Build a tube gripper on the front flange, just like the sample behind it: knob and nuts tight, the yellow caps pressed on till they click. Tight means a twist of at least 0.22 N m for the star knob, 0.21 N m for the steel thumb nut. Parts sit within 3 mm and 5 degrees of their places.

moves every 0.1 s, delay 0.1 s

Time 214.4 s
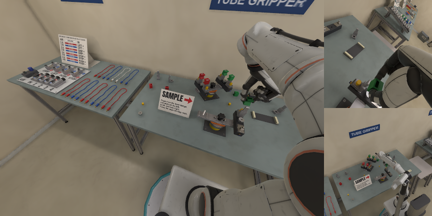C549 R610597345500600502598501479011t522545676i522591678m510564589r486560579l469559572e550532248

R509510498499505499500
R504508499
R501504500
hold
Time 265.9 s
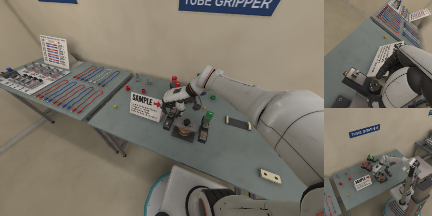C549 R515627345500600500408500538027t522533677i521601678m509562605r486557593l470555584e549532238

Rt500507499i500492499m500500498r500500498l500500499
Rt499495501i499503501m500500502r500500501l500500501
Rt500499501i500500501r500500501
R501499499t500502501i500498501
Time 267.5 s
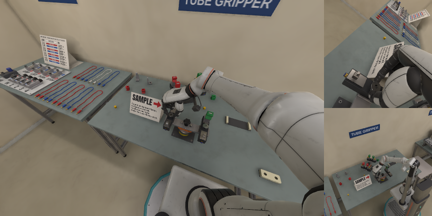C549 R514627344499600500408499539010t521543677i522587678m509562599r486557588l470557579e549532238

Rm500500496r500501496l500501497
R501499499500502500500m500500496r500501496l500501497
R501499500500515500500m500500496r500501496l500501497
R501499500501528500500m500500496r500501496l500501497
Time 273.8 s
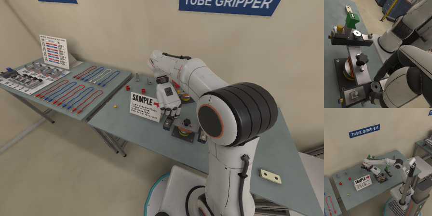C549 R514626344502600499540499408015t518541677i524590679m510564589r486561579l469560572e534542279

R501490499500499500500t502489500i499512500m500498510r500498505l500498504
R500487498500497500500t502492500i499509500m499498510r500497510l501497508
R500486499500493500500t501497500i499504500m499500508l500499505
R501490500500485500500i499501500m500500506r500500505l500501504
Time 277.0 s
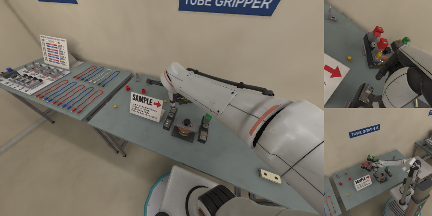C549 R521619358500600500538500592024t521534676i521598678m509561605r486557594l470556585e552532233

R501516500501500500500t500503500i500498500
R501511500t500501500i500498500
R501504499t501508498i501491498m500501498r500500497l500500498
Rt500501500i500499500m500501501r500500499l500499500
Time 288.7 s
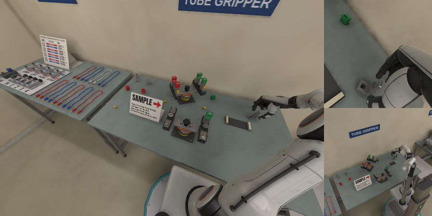C549 R666648363500600500494500600031t521530677i521603678m509562605r486557594l470556584e593552273

R499503498
R500500499
hold
hold
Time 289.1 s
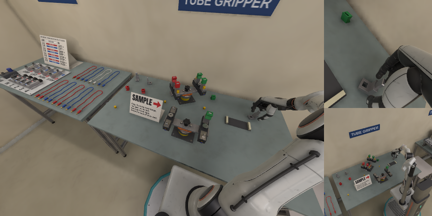C549 R666651363500600500494500600031t521530677i521603678m509562605r486557594l470556584e594552273

R499499501t500504500i500498500
Rt500506500i500495500
R499499501
Rt500504500i500495500
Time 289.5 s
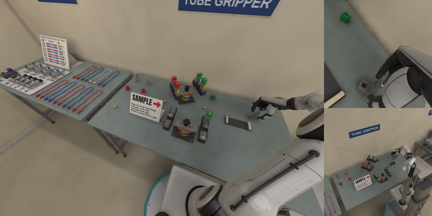C549 R666650363500600500494500600027t521534677i522601678m509562605r486557594l470556584e594552274

Rt500504500i500495500
Ri500495500
Rt500504500i500495500
Rt500504500i500495500
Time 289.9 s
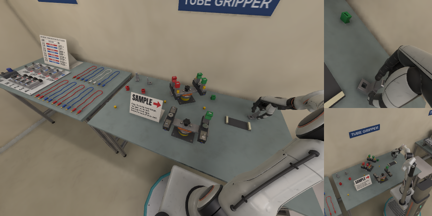C549 R666650363500600500494500600019t522538677i522595678m509562605r486557594l470556584e594552274

Rt500504500i500495500
Rt500504500i500495500
Rt499500500i500499500
Rt500506498i500493498m500500499r500501498l500500499
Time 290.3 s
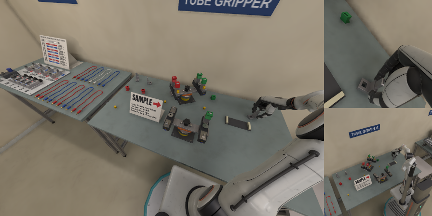C549 R666650363500600500494500600013t522542677i522590679m509562605r486557594l470556584e594552274

Rt501513496i501487496m500500495r500500496l500500496
Rt502518495i503483495r500500496l501501496
Ri503484495m500500495r500500496l501501496
Ri502483495m500500496r500500496l501501497
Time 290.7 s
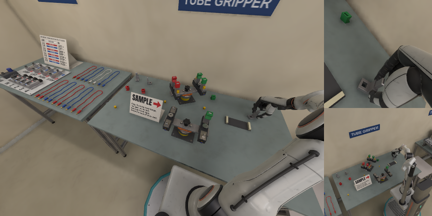C549 R666651363500600500494500600011t522543676i522589678m509562601r486557590l470557580e594552274

Ri502483495m500500496r500501496l501501497
Rm500500496r500501496l500501497
Rm500500496r500501496l500501497
Rm500500496r500501496l500501497
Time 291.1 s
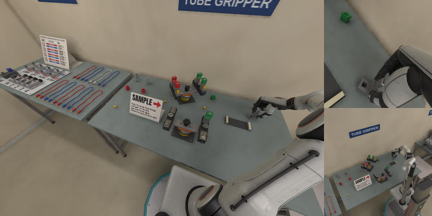C549 R666651363500600500494500600011t522543676i522589678m509563595r486558585l470558576e594552274

Rm500500496r500501496l500501497
Rm500501496r499501497
hold
R500498499r499502499
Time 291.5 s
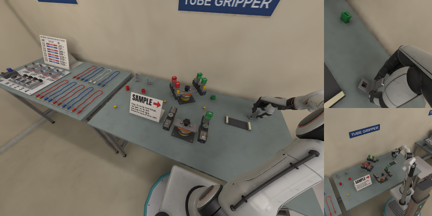C549 R666651363500600500494500600012t522543676i522589678m509563590r486559580l469559573e594552274

R500494499
R499488499500501500500
R492482500500503500500
R483477502500506500500
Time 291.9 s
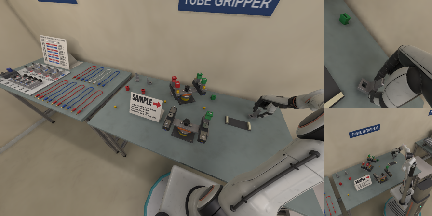C549 R666647363500600500495500600012t522543676i522589678m509564589r485560580l469559573e593552273

R472475504500510499500
R463476505500514499500
R456477505500517500500
R453478504500518500500
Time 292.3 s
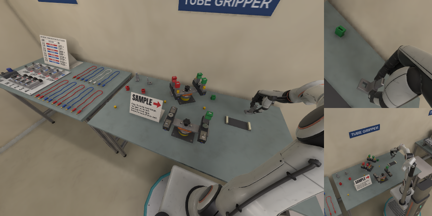C549 R653638365500600501513499599012t522543676i522589678m509564589r485560580l469559573e581543268

R453481502500517500500
R457484500499516500500
R462486500499514500500
R463486501500513500500
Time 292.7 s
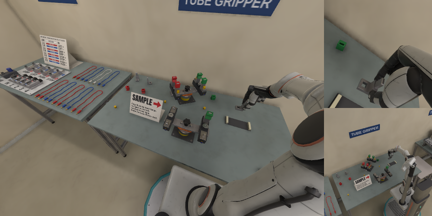C549 R633630366500600501539499592012t522543676i522589678m509564589r485560580l469559573e564535259

R464487500500513501500
R464488498499513501500
R464489498499513500500
R463489498499514500500
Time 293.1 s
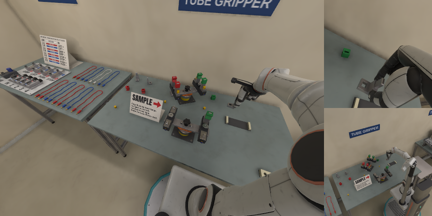C549 R617625366501600501556499583012t522543676i522589678m509564589r485560580l469559573e554532250

R458487498499516501500
R455485499499517501500
R450485498499520501500
R446485497499521501500
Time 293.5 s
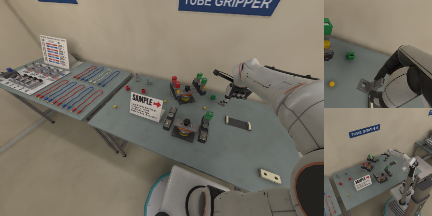C549 R601620365501600501573499569012t522543676i522589678m509564589r485560580l469559573e549532243

R446485496499522501500
R446486495499522501500
R444486494498522501500
R441486492498522502500
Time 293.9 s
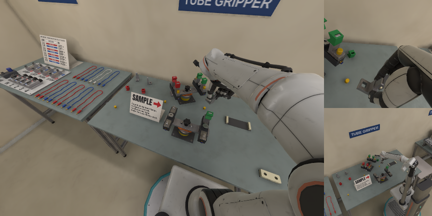C549 R575613363502600503593497537012t522543676i522589678m509564589r485560580l469559573e548532243

R440488492498523502500
R442491491497522502500
R443492490497522502500
R444492489498522502500
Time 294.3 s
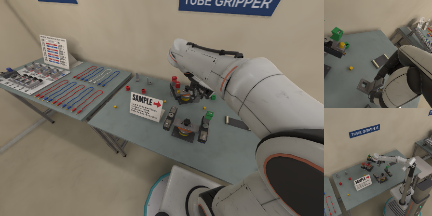C549 R549607360503600503600497503012t522543676i522589678m509564589r485560580l469559573e545533252

R446495489498520503500
R452499490498518503500
R460503490498516502500
R467506490498514502500
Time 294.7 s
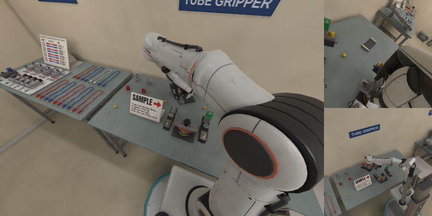C549 R527605356503600503596498473012t522543676i522589678m509564589r485560580l469559573e538535264

R476509492498510502500
R484511495498507502500
R492511497
R498508498499501502500
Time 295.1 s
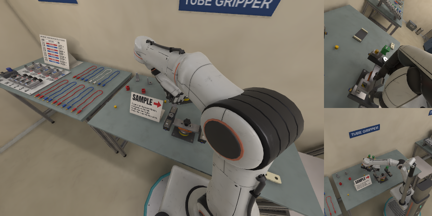C549 R517609353503600501592498460012t522543676i522589678m509564589r485560580l469559573e533538270

R500504498
hold
hold
hold
hold
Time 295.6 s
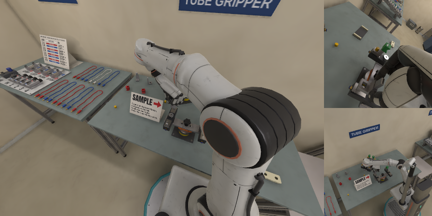C549 R517611353502600500592499460012t522543676i522589678m509564589r485560580l469559573e533538270

hold
R502499499
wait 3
R501500499501500500500
R501502497503500499500
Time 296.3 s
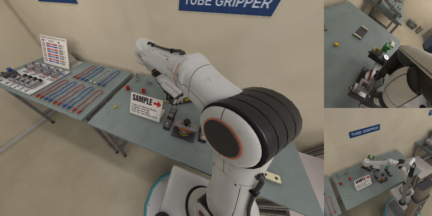C549 R517611353501600500592499460012t522543676i522589678m509564589r485560580l469559573e533538270

R501503496503500499500
R500502497502500500500
R501503498501500500500
R501503498
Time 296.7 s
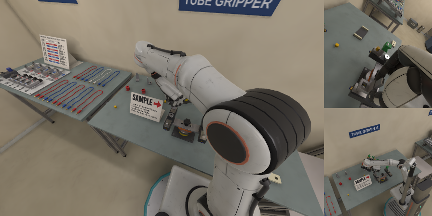C549 R517612352502600504592499460012t522543676i522589678m509564589r485560580l469559573e534537268

R501504498
R500504498
R500505499
R501505499
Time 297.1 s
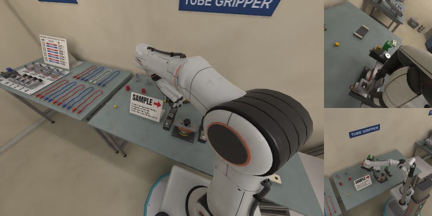C549 R517614352503600504592499460012t522543676i522589678m509564589r485560580l469559573e534537268

R501505499
R500504499
R500504499t502516496r500501499
R501504499
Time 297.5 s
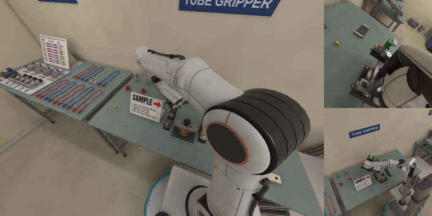C549 R517617352503600504592499460010t522544676i522587678m509564589r485560580l469559573e533538268

R502504499
R501505499
R500505499
R500505499
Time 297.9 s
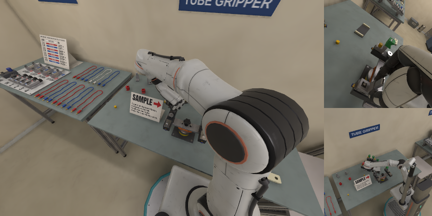C549 R517619352503600504592499460012t522543677i522588678m509564589r485561579l469559572e533538269

R501499499
hold
hold
hold
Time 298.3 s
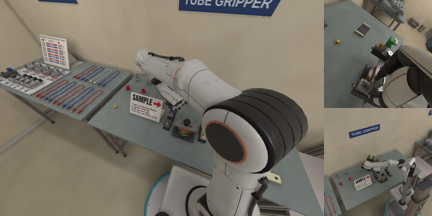C549 R517620352503600504592499460012t522543677i522588678m509564589r485561579l469559572e533538269

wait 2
R500499499t501514496i501487496
R500498499t500505499i500495499
Rt500499500i500501500
R501497498t500499500
